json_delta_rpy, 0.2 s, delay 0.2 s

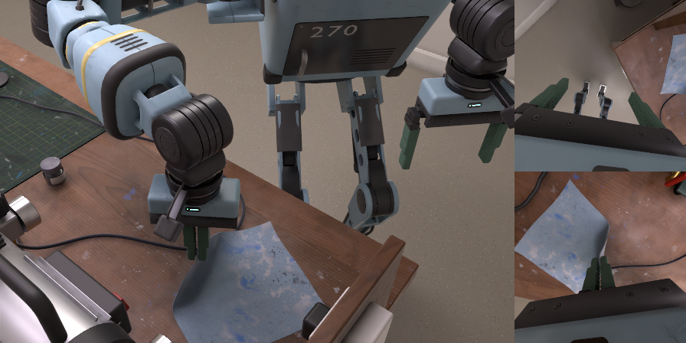R 560 -339 837, 2 -5 -100, -15 -99 5, 4. L 498 26 922, 0 0 -100, 0 -100 0, 110. Camera 1017 -307 1406, -73 8 -68, 11 99 0

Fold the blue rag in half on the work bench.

{"right": {"position": {"x": -12.8, "y": 34.6, "z": -0.8}, "rotation": {"roll": -1.3, "pitch": 0.2, "yaw": 8.0}, "grip": 0.05}, "left": {"position": {"x": 0.0, "y": 0.1, "z": 0.0}}}
